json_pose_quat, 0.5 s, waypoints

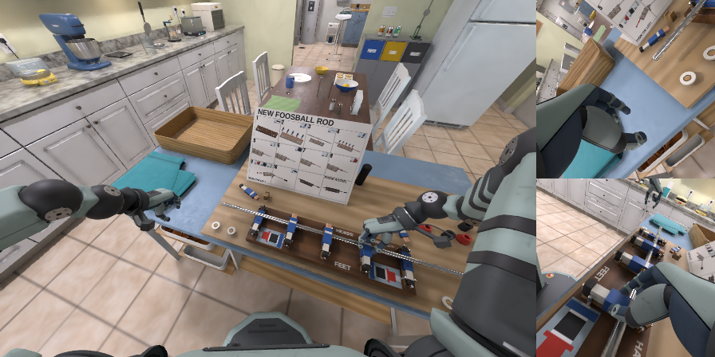R 326 -294 895, -42 18 -89, 35 94 3, 9, tips 13 25 104, 13 55 105, 6 37 53, -8 36 47. L 438 286 936, -1 0 -100, -94 35 1, 21, tips 12 -16 104, 12 -63 105, 5 -37 63, -9 -34 55. Base. Camera 133 -2 1413, 68 -2 -74, -2 -100 0
{"right": {"position": [0.326, -0.294, 0.895], "rotation": [0.231, -0.169, -0.957, -0.055], "gripper": 0.009, "thumb": [0.013, 0.025, 0.104], "index": [0.013, 0.055, 0.105], "middle": [0.006, 0.037, 0.053], "ring": [-0.008, 0.036, 0.047]}, "left": {"position": [0.438, 0.286, 0.936], "rotation": [0.005, 0.572, -0.821, -0.001], "gripper": 0.021, "thumb": [0.012, -0.016, 0.104], "index": [0.012, -0.063, 0.105], "middle": [0.005, -0.037, 0.063], "ring": [-0.009, -0.034, 0.055]}, "base": [0.000, 0.000, 0.000]}

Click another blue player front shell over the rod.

{"right": {"position": [0.325, -0.294, 0.887], "rotation": [0.235, -0.170, -0.956, -0.049], "gripper": 0.000, "thumb": [0.016, 0.053, 0.092], "index": [0.018, 0.027, 0.092]}, "left": {"ring": [-0.009, -0.034, 0.054]}}
